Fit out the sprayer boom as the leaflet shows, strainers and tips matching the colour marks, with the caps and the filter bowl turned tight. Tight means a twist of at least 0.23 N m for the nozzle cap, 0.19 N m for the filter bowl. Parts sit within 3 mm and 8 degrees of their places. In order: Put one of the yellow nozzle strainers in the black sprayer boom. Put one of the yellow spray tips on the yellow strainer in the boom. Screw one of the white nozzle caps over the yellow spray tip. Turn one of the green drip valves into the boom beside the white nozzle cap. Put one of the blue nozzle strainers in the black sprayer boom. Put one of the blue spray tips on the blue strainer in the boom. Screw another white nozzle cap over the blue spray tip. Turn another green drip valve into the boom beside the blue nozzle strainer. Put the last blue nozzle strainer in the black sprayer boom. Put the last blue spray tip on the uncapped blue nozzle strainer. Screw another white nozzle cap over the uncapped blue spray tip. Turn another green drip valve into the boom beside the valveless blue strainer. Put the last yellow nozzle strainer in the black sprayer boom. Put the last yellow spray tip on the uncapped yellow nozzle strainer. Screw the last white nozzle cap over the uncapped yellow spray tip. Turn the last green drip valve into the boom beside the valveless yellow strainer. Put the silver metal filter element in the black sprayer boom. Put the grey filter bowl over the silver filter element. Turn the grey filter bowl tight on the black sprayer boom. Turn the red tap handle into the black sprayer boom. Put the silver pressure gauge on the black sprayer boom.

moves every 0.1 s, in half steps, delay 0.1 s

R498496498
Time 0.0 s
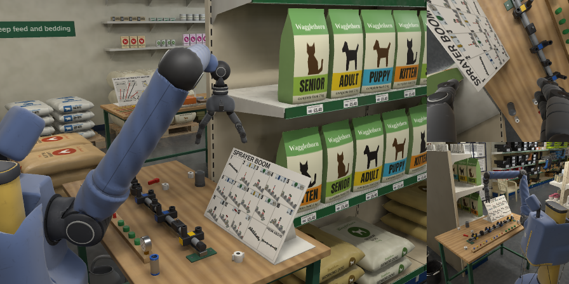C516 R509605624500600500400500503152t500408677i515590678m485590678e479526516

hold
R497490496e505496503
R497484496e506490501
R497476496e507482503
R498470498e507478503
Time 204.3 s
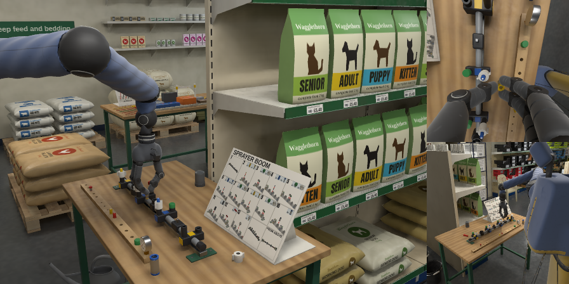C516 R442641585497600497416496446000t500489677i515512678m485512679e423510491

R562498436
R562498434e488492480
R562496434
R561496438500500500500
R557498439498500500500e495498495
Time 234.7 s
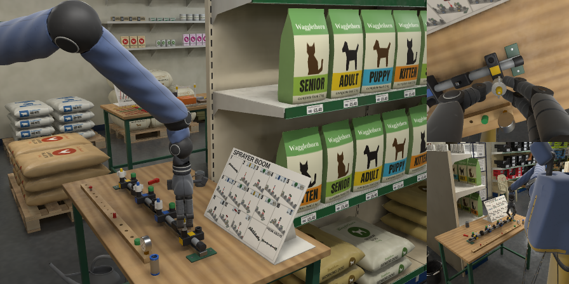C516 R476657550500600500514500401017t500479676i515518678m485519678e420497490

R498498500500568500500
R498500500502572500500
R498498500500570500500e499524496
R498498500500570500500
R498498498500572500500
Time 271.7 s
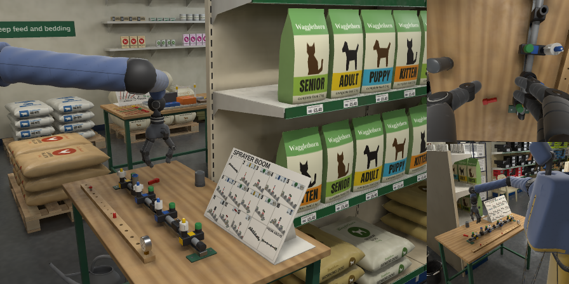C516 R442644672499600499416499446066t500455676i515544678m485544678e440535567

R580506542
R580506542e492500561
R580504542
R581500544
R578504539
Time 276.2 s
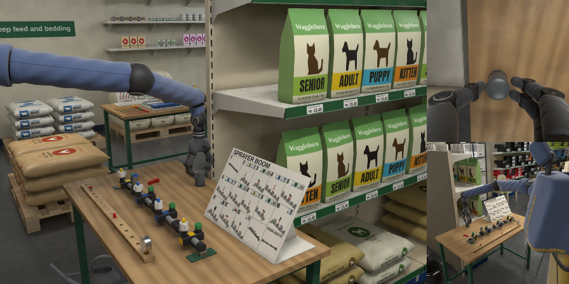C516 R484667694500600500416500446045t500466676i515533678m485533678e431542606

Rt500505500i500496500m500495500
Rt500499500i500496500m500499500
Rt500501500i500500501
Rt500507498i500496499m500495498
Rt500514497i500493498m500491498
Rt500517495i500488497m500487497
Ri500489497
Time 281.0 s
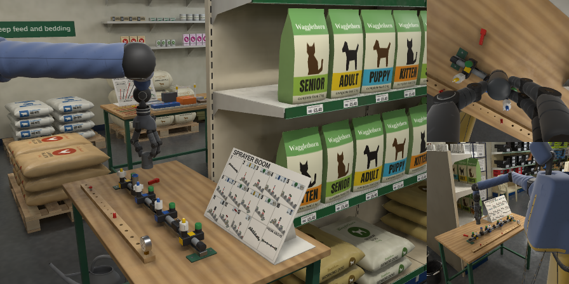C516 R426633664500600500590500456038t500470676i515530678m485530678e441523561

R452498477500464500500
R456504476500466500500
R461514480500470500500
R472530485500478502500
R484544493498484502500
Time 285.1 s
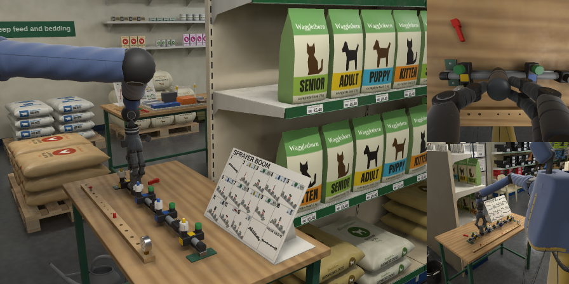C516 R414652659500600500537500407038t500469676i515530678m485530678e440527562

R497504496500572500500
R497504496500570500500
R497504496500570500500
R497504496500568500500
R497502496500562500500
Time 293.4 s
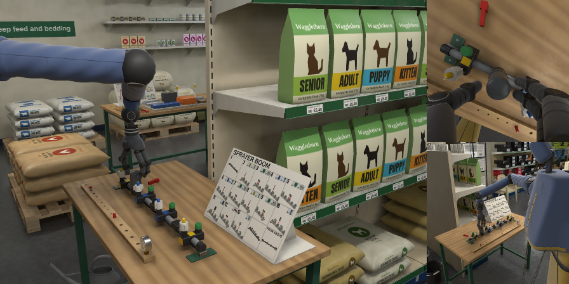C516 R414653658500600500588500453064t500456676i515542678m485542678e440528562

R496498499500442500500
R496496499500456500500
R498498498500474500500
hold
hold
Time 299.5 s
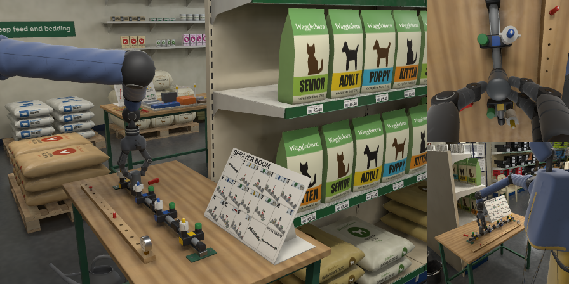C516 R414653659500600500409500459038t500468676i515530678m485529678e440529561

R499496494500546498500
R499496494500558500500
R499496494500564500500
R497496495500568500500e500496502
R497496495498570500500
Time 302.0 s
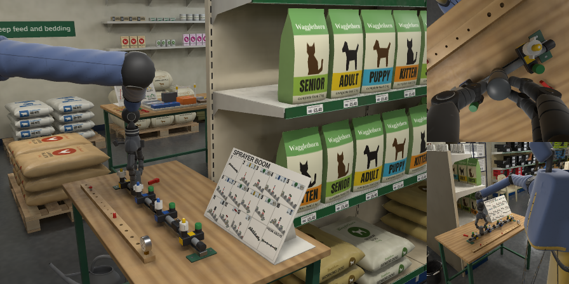C516 R414653658500600500512500599038t500469676i515530678m485529678e440530560

R495498497500564500500
R495496497500566500500
R495496497500564500500
R495496497500558500500
R496496499500548500500e499498506
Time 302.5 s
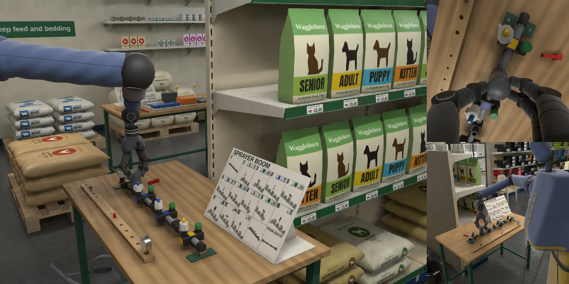C516 R414653658500600500570500571038t500469676i515530678m485529678e440531559

R496496499498538500500
R496496499500526500500
R496496499500514500500
hold
hold
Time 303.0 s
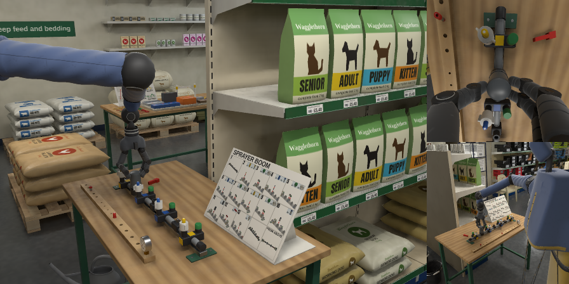C516 R414653658500600500586500551038t500469676i515530678m485529678e440531560

Rt500510497i500491498m500491498
Rt500503499i500497499m500497499
Rt500499500i500501500m500501500
Rt500498500i500502500m500502500
Rt500497500i500503500m500503500
Rt500496500i500504500m500504500
Rt500490500i500511500m500512500
Ri500509500
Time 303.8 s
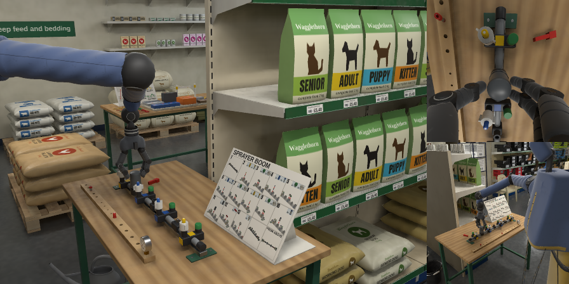C516 R414653658500600500586500551051t500463676i515536678m485536678e440531560

Rm500507500
Ri500502500
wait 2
R497496496500498500500
R497496496500486500500
R498496498500472500500
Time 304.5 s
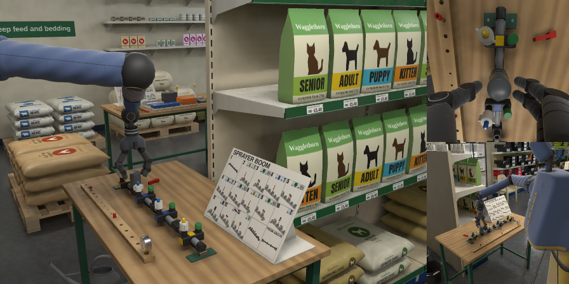C516 R414653658499600500586500551063t500457676i515542678m485543678e440531560

R498496498500454500500
R498496498500438500500
R499496496500424500500
R499498496500412500500
R498498498500406500500
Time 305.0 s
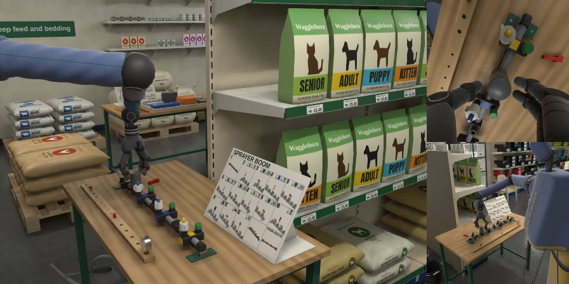C516 R414653658499600500553501585063t500457676i515542678m485543678e440531560

R498498498502402500500e500494502
R500496498502402500500
R500494500500402500500
R498496498500404500500
R498498500500404500500
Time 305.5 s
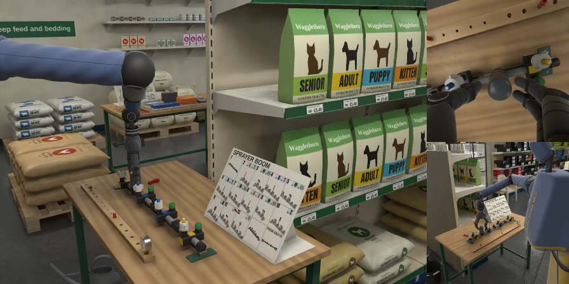C516 R414653658499600500467500594063t500457676i515542678m485543678e440530560

R500496500500402500500
R498496500500402500500e501494504
R498496500502402500500
R498496500502402500500
R498496498500404498500
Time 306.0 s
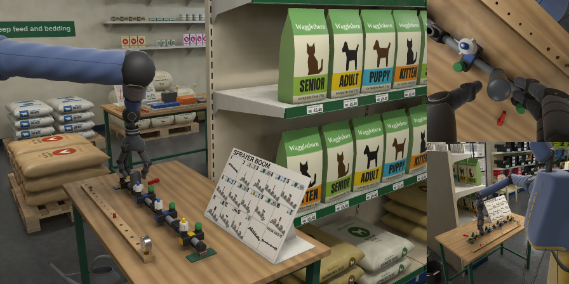C516 R414653658499600500405499532063t500457676i515542678m485543678e440529560

R498496500500404498500
R498498500500402500500
R498498500500402500500
R496496501500402500500e500494502
R496496499500404500500
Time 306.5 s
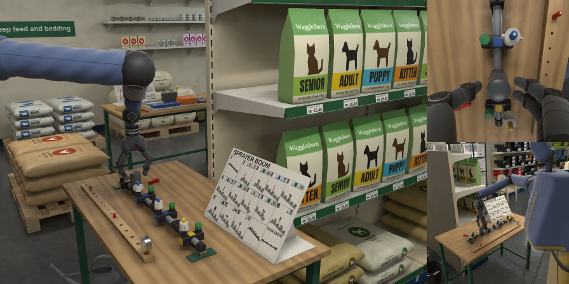C516 R415653658500600499417500445063t500457676i515542678m485543678e440529561

R496496499502404500500
R496498499502402500500
R498496498500402500500
R496496499500402500500
R496496499500402500500e500494502
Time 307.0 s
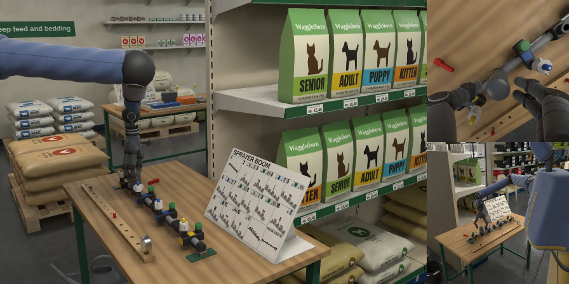C516 R414653658500600500491500400063t500457676i515542678m485543678e440529561

R496496499500404500500
R496496499500404500500
R495498497500404500500
R497496496502404500500
R497496496500414500500
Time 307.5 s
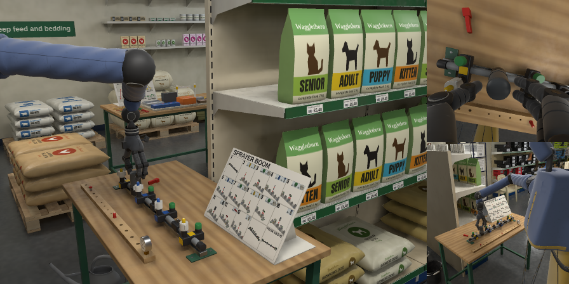C516 R414653658500600500573500432063t500457676i515542678m485543678e440528562

R497496496500426500500
R496498499500442500500
R496498499500456500500e500494502
R496496499500474500500
hold
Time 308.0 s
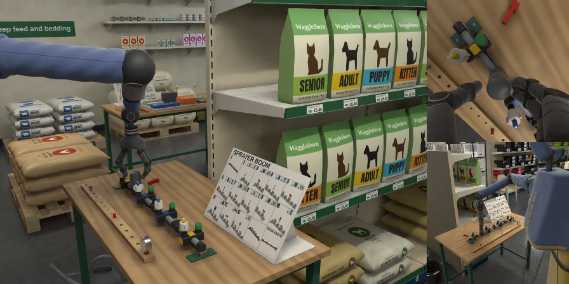C516 R414653658500600500599500488063t500457676i515542678m485543678e440528562

hold
hold
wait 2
R498498500
hold
hold
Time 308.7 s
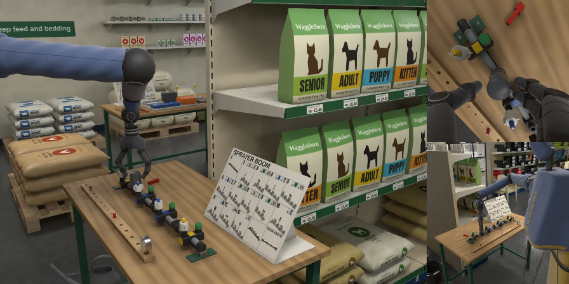C516 R414653658500600500600500492063t500457676i515542678m485543678e440527562

Rt500501500i500498500m500498500
Rt500504500i500495500m500495500
hold
R498496498t500504500i500495500m500495500
Rt500504500i500495500m500495500
Rt500504500i500495500m500495500
Rt500504500i500495500m500495500
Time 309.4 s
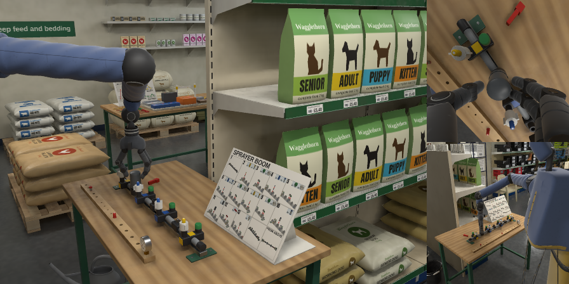C516 R414653658500600500600500492053t500461676i515536678m485537678e440527562

Rt500504500i500495500m500495500
Rt500504500i500495500m500495500
Rt500504500i500495500m500495500
Rt500504500i500501500m500500499
Rt500503499i500497499m500497499
Rt500508498i500493498m500493498
Rt500513496i500488497m500488497
Rt500513496i500488497m500488497
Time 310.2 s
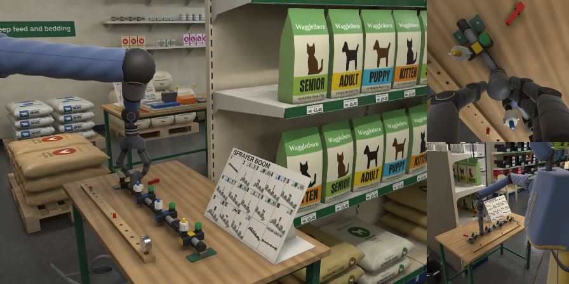C516 R414653658500600500600500492039t500468676i515530678m485530678e440527562

Rt500514496i500488497m500488497
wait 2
R498496498500510500500
R498496498500520500500
R498496498500532500500
R498496500500544500500
R498496500500556500500
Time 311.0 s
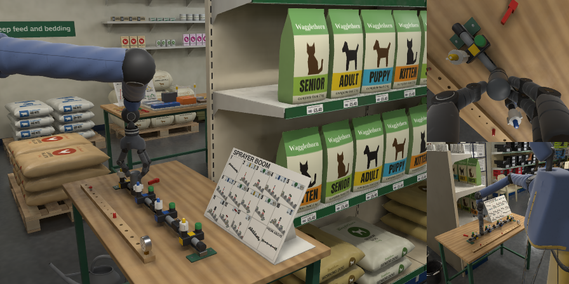C516 R414653658500600500598500479038t500469676i515529678m485529678e440527562

R498496500500562500500
R498496498500564500500
R498496500500566500500
R498496500500566498500
R498496500500566498500
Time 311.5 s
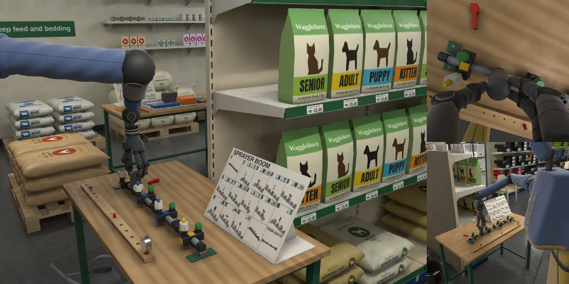C516 R414653659499600500571500430038t500469676i515529678m485529678e440528562

R500496500502566500500
R500496498502566500500e502496498
R500496498500566500500
R500494500500566500500
R500496500500558500500
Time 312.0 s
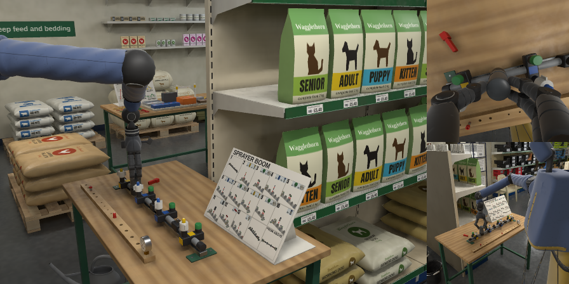C516 R414653659500600500519500402038t500468676i515529678m485529678e440528562

R500496498500550500500
R500496498500538500500
R500496498500526498500
R498496498500514498500
hold
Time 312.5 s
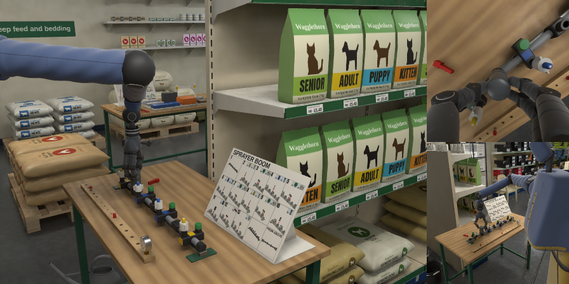C516 R414654659500600500477500403038t500469676i515529678m485529678e440529561

hold
R500496498500510500500
R500496498500522500500
R500496498500534500500
R500496498500546500500
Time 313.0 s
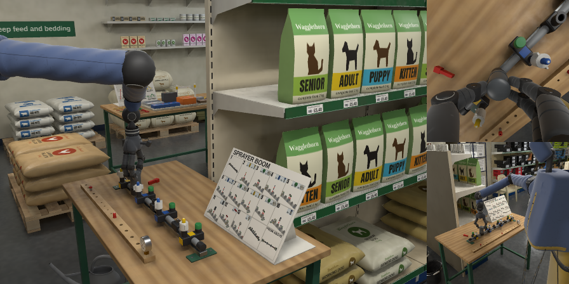C516 R414654659500600500468500405038t500469676i515529678m485529678e440529561

R500496498500558500500
R500496498500566500500
R500496498500570498500
R500496498500570498500
R499496496500570500500
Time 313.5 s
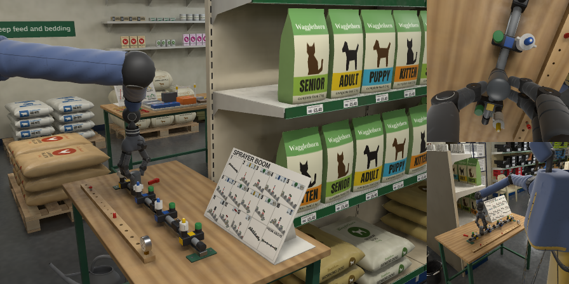C516 R414654659500600500424500435038t500469676i515529678m485530678e440530561

R499496496500570500500
R499496496500570500500e500496500
R499496496500570500500
R499496496500570500500
R497496496500572498500
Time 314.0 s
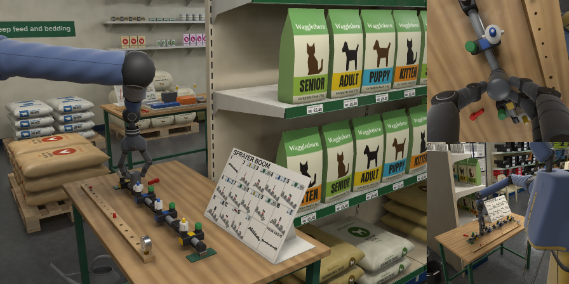C516 R415654658500600500400500493038t500469676i515529678m485530678e440529561

R497496496500572498500
R497496496500570500500
R497496496500570500500
R497496496500570500500
R497496496500570500500
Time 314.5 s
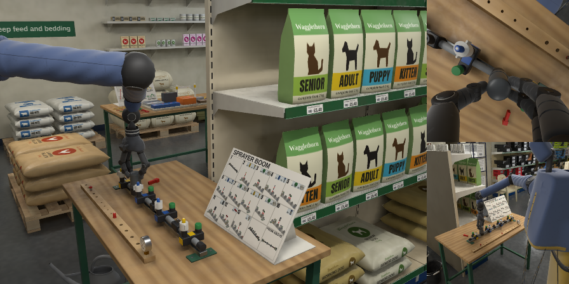C516 R415654658500600500421500561038t500469676i515529678m485530678e440531560

R497496496500568500500e500498502
R497496496498568500500
R497496496498570500500
R497496496500570500500
R497496496500570500500
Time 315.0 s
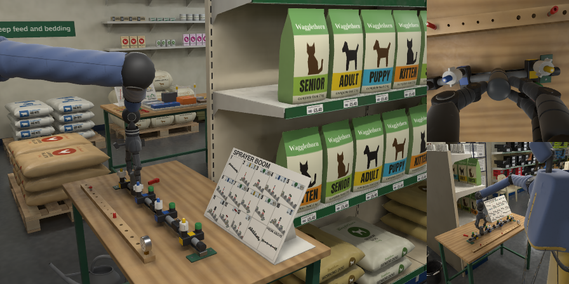C516 R414654658499600500466500594038t500469676i515529678m485530678e440531560

R497496496500562500500
R497496496500552498500
R497496496500540498500
R498496498500528500500
R497496496500514500500
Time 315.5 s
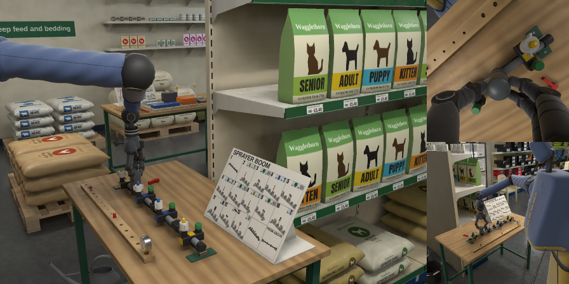C516 R414654658500600500518500598038t500469676i515529678m485530678e440531560

hold
R497496496498500500500
hold
R497496496500500500500
hold
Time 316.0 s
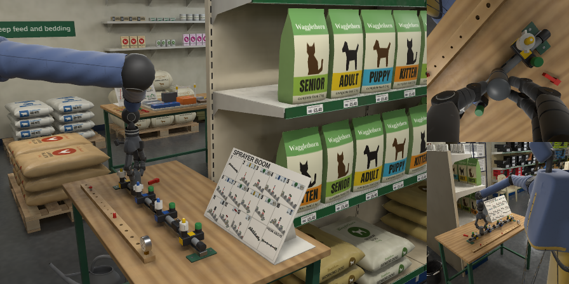C516 R414654658500600500525500597038t500469676i515529678m485530678e440532560

hold
R497496496500510500500
R498496498500520500500
R497496496498532500500
R497496496498544500500e501496504
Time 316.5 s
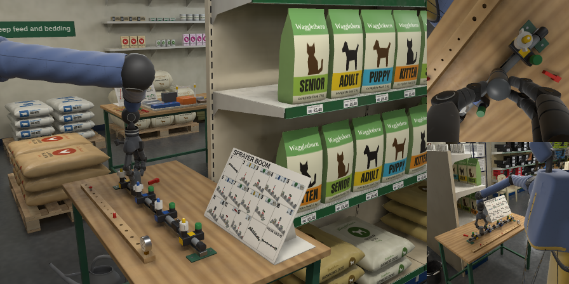C516 R414654658500600500532500595038t500469676i515529678m485530678e440531559

R498496498500556500500
R495496497500562500500
R495496497500558500500
R498496498500552500500
R498496498500540500500
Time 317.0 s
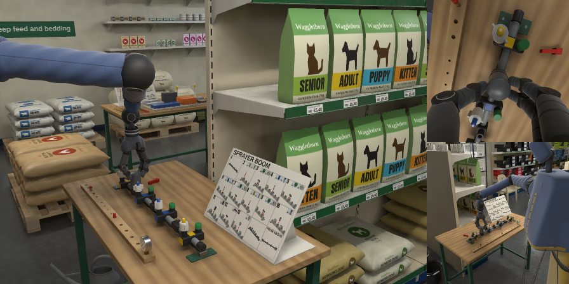C516 R414654658499600500573500569038t500469676i515529678m485530678e440531560

R495496497500528500500
R495496497498514500500
hold
R497496496500500500500
hold
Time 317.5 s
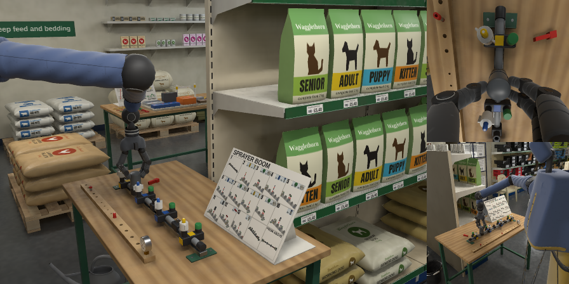C516 R414654658499600500586501551038t500469676i515529678m485530678e440532560

hold
Rt500510497i500491498m500491498
Rt500503499i500497499m500497499
Rt500499500i500501500m500501500
Rt500498500i500502500m500502500
Rt500497500i500503500m500503500
R496496499t500496500i500504500m500504500
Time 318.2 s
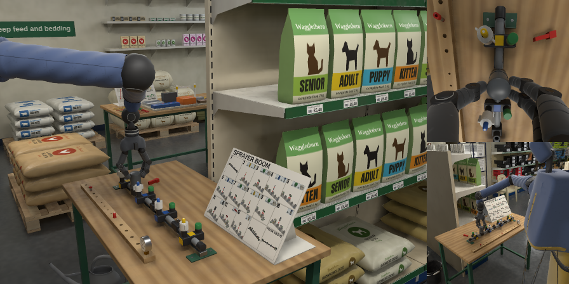C516 R414654658499600500586500551042t500467676i515532678m485532678e440532560

Rt500490500i500512500m500511500
hold
Ri500507500m500507500
hold
hold
